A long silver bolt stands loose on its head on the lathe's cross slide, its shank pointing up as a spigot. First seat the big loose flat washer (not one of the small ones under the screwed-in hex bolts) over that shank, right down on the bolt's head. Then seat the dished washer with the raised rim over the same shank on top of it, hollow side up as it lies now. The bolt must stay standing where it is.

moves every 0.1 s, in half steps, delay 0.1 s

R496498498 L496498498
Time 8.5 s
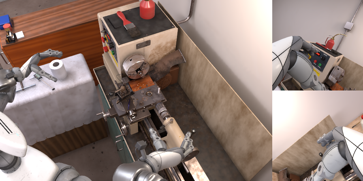C553 R520691347507539592597519485104t509490633i525612635m507613635r489613631e515729252 L405707441593537503490531405104t509510633i525388635m507387635r489387631e317766451

R496496498 L496496498
R496488498e500488500 L499488499e500492500
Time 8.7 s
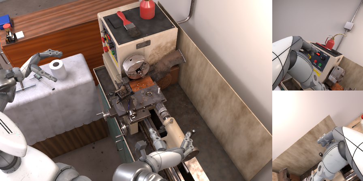C553 R520691347507539592597519485104t509490633i525612635m507613635r489613631e515729252 L405707441593537503490531405104t509510633i525388635m507387635r489387631e317765451

R499476499e500478500 L499478499e501482499
R497466497e500468500 L496468498e499470499
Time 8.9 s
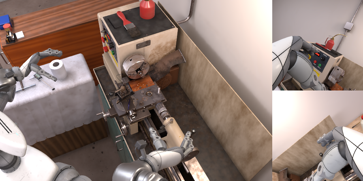C553 R520689347507539592597519485104t509490633i525612635m507613635r489613631e515728252 L406705441593537503490531405104t509510633i525388635m507387635r489387631e317764451

R496458498e501460501 L496458498e500462500
R496448498e503452503 L496448498e503452503
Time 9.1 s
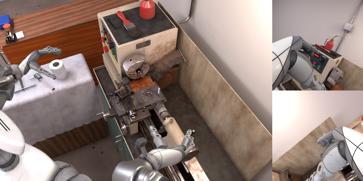C553 R520685347507539592597519485104t509490633i525612635m507613635r489613631e515725252 L405702441593537503490531405104t509510633i525388635m507387635r489387631e317761451

R497444500e504448504 L496446498e501446504
R496450498e503454503 L496452498e500454503
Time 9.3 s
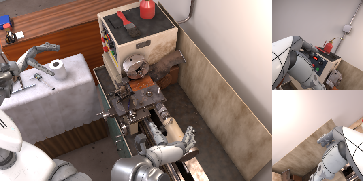C553 R520679347507539592597519485104t509490633i525612635m507613635r489613631e516720252 L405696441593537503490531405104t509510633i525388635m507387635r489387631e318756451

R496456498e501458501 L499456499e500460500
R496458498e500458500 L499458499e500462497
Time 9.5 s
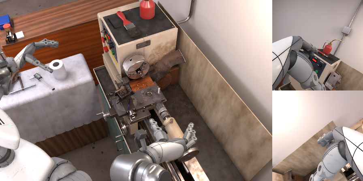C553 R520674347507539592597519485104t509490633i525612635m507613635r489613631e516714253 L405691441593537503490531405104t509510633i525388635m507387635r489387631e318750452

R496456498e499456499 L496458498e499460499
R496458498e500458500 L496460498e499462499
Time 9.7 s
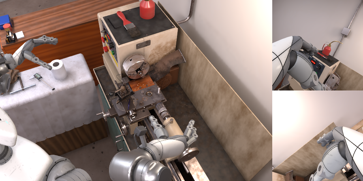C553 R520670347507539592597519485104t509490633i525612635m507613635r489613631e516710253 L406686441593537503490531405104t509510633i525388635m507387635r489387631e318745452

R496456498e501458501 L496458498e500462500
R497458500e500460500 L496458498e501462499
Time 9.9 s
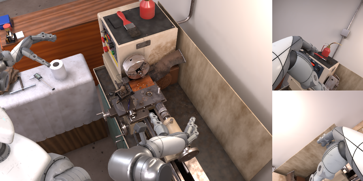C553 R520665347507539592597519485104t509490633i525612635m507613635r489613631e516705253 L405682441593537503490531405104t509510633i525388635m507387635r489387631e318741452

R497458500e500458500 L496458498e500460500
R497458497e500460500 L497460497e500462500
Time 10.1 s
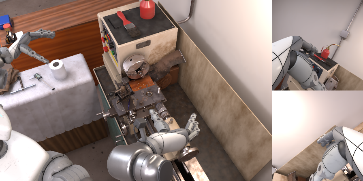C553 R520661347507539592597519485104t509490633i525612635m507613635r489613631e516701253 L405677441593537503490531405104t509510633i525388635m507387635r489387631e318737452

R497456497e501460501 L497458497e500462500
R496456498e500458500 L496456498e499460499
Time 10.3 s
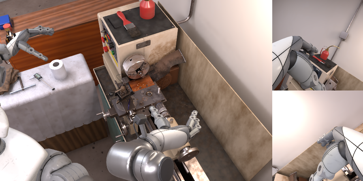C553 R521657347507539592597519485104t509490633i525612635m507613635r489613631e516697253 L405673441593537503490531405104t509510633i525388635m507387635r489387631e318732452

R496458498e499458499 L496458498e499462499
R496458498e500458500 L496458498e499462499
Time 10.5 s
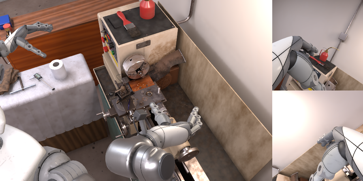C553 R521652347507539592597519485104t509490633i525612635m507613635r489613631e516692253 L405668441593537503490531405104t509510633i525388635m507387635r489387631e318728452

R496454498e501456501 L497456500e500460500
R496456498e500458500 L497458500e500460500
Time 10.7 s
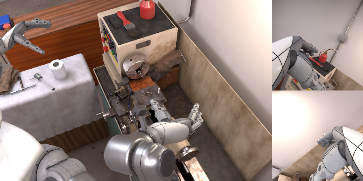C553 R520647347507539592597519485104t509490633i525612635m507613635r489613631e516688252 L405664441593537503490531405104t509510633i525388635m507387635r489387631e318723452

R496460498e500462500 L496460498e500464500
R496462498e500462500 L496462498e500466497
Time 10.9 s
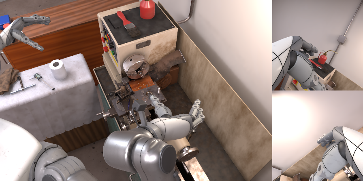C553 R520643347507539592597519485104t509490633i525612635m507613635r489613631e516683252 L406660441593537503490531405104t509510633i525388635m507387635r489387631e318719452

R496466498e497464497 L497466497e497470494
R496474498e496472496 L497476497e496480493
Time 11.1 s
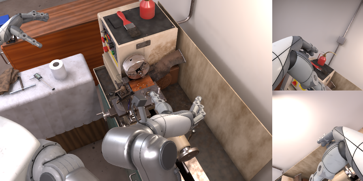C553 R520639347507539592597519485104t509490633i525612635m507613635r489613631e516679252 L406656441593537503490531405104t509510633i525388635m507387635r489387631e318715452

R496484498 L496486498
R497494497 L496494498
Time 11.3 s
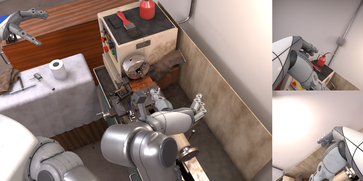C553 R520637347507539592597519485104t509490633i525612635m507613635r489613631e515676252 L406654441593537503490531405104t509510633i525388635m507387635r489387631e317712451

hold
hold
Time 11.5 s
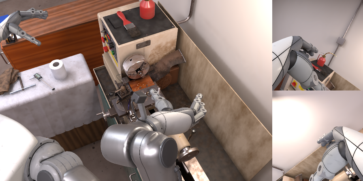C553 R520637347507539592597519485104t509490633i525612635m507613635r489613631e515675252 L405654441593537503490531405104t509510633i525388635m507387635r489387631e317712451

hold
hold
Rm500499500
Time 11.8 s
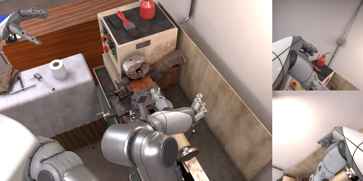C553 R521637347507539592597519485104t509490633i525612635m507613635r489613631e515675252 L406653441593537503490531405104t509510633i525388635m507387635r489387631e317712451

Ri497500500m499484499r500491501
Ri494500500m498457486r499460495
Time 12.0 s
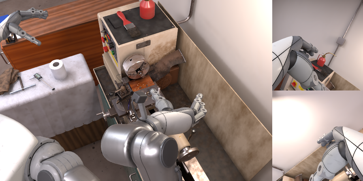C553 R521637347507539592597519485104t509490633i525612635m507612635r489613631e515675252 L405653441593537503490531405104t509510633i525388635m507387635r489387631e317712451

Ri493500499m500442461r500434467
Ri495500499m501456450r500446446
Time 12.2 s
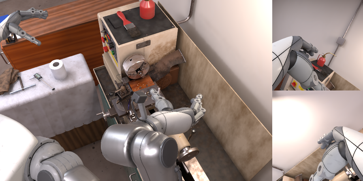C553 R521637347507539592597519485096t509490633i522612635m505591632r488597632e515675252 L405653441593537503490531405104t509510633i525388635m507387635r489387631e317712451

Rm502480462r502475452
Rr501496474
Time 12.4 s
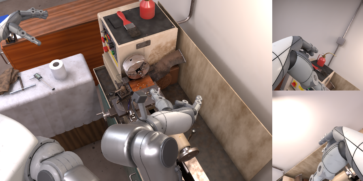C553 R521637347507539592597519485076t509490633i518612634m506552598r488547599e515675252 L406653441593537503490531405104t509510633i525388635m507387635r489387631e317712451

Rr501500491
Rr500500496
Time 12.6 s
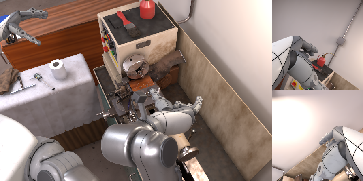C553 R521637347507539592597519485074t509490633i517612634m506547582r489543576e515675252 L406653441593537503490531405104t509510633i525388635m507387635r489387631e317712451

hold
Rr500500499
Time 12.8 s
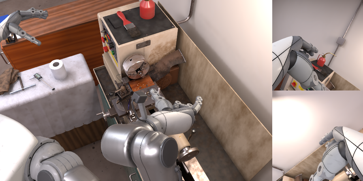C553 R521637347507539592597519485073t509490633i517612634m507547581r489543572e515675252 L406653441593537503490531405104t509510633i525388635m507387635r489387631e317712451

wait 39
R494498500
R491500505500496500500
R487502515500490500500
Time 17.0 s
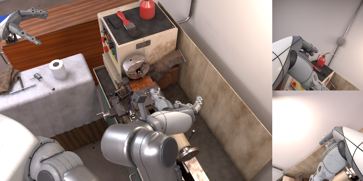C553 R520637347507539592597519485073t509490633i517612634m507547581r489543572e515675252 L406653441593537503490531405104t509510633i525388635m507387635r489387631e317712451

R482506525497486500500
R476508536496480501500
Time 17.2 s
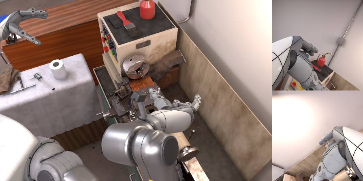C553 R519637349504539592597519488073t509490633i517612634m507547581r489543572e516676252 L405653441593537503490531405104t509510633i525388635m507387635r489387631e317712451

R469510546497474503500
R462514553498468504500
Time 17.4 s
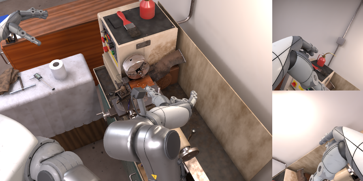C553 R517638353497541591598520494073t509490633i517612634m507547581r489543572e517675254 L406653441593537503490531405104t509510633i525388635m507387635r489387631e317712451

R455514557498464504500
R447514561500460506500
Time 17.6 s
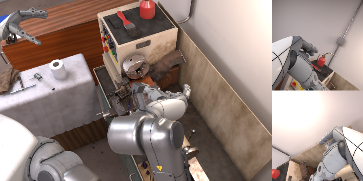C553 R513640359486541590598521505073t509490633i517612634m507547581r489543572e518674255 L406653441593537503490531405104t509510633i525388635m507387635r489387631e317712451

R439514563503456509500
R435512565504454513500
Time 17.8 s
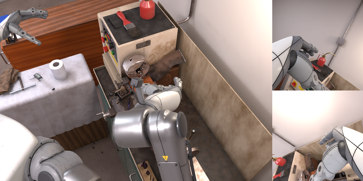C553 R507642365473542587595523519073t509490633i517612634m507547581r489543572e519674258 L406653441593537503490531405104t509510633i525388635m507387635r489387631e317712451

R432508562507454516500
R432504562509454519500e520496536
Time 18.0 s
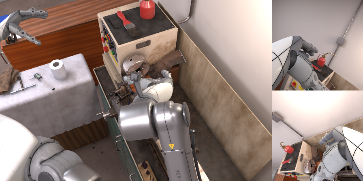C553 R500644372457539581590527535073t509490633i517612634m507547581r489543572e521673260 L406653441593537503490531405104t509510633i525388635m507387635r489387631e317712451

R433498560512456522500e522496537
R438492559516460526500e517492533
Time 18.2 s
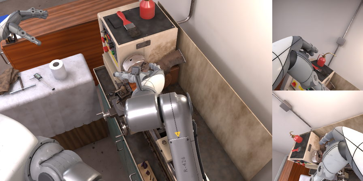C553 R492644379442534574581532550073t509490633i517612634m507547581r489543572e523672264 L405653441593537503490531405104t509510633i525388635m507387635r489387631e317711451

R447488561518466530500e517490533
R462486561520474533500
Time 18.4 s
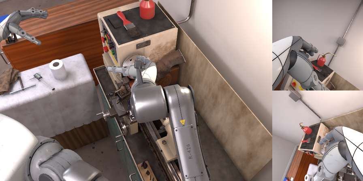C553 R485643385428524565569536563073t509490633i517612634m507547581r489543572e525671268 L406653441593537503490531405104t509510633i525388635m507387635r489387631e317712451

R480484563520482539500
R497482564517492547500
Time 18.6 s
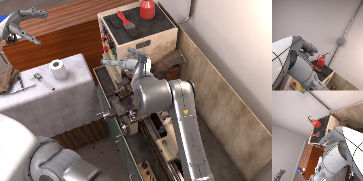C553 R480641392420512558558539572073t509490633i517612634m507547581r489543572e527669272 L406653441593537503490531405104t509510633i525388635m507387635r489387631e317711451

R514480567508502564500
R529478566495510590500
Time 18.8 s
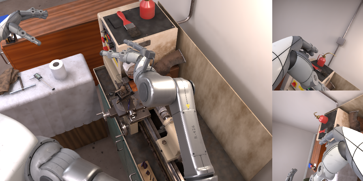C553 R479639399417495555548543576073t509490633i517612634m507547581r489543572e528667275 L405653441593537503490531405104t509510633i525388635m507387635r489387631e317711451

R542480562477514621500
R552492558459516646500
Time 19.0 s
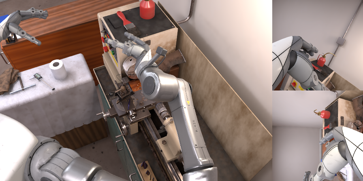C553 R483635407424471557534558574073t509490633i517612634m507547581r489543572e529665279 L406653441593537503490531405104t509510633i525388635m507387635r489387631e317711451

R555510552448514657500
R552530547442512660500
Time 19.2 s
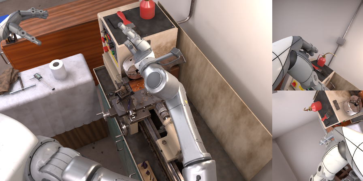C553 R490633414449446567501577563073t509490633i517612634m507547581r489543572e530664281 L406653441593537503490531405104t509510633i525388635m507387635r489387631e317711451

R548546542442510657500
R546556537445514651500
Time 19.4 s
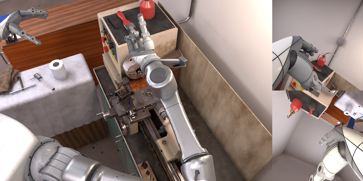C553 R497636420486442581456577547073t509490633i517612634m507547581r489543572e531663284 L405653441593537503490531405104t509510633i525388635m507387635r489387631e317711451

R542558532450516636500
R536556526456518619500
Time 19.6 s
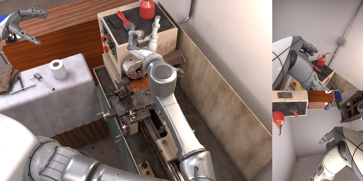C553 R504643425517462591421550536073t509490633i517612634m507547581r489543572e532663286 L405653441593537503490531405104t509510633i525388635m507387635r489387631e317711451

R532548522462520599500
R523542522467518575500e512514530
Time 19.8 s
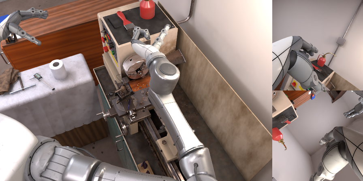C553 R509650428534489593408517536073t509490633i517612634m507547581r489543572e533664289 L406653441593537503490531405104t509510633i525388635m507387635r489387631e317711451

R511538520469514557500e513520537
R497538517469508543500e513524543
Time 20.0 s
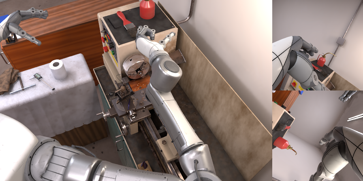C553 R513656431540512591409495541073t509490633i517612634m507547581r489543572e534666292 L406653441593537503490531405104t509510633i525388635m507387635r489387631e317711451

R484536515469502532500e511518547
R471540513467498523500e513518548
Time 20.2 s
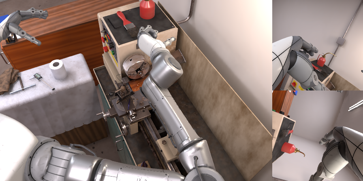C553 R513661433540529587412485545073t509490633i517612634m507547581r489543572e535668295 L406653441593537503490531405104t509510633i525388635m507387635r489387631e317711451

R463546507463494519500e511516553
R459552500459490514500e508508555
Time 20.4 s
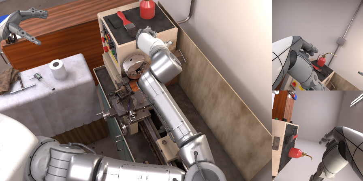C553 R510666435536543583413482547073t509490633i517612634m507547581r489543572e536670300 L406653441593537503490531405104t509510633i525388635m507387635r489387631e317711451

R461558493454486510500
R466562485452486507500
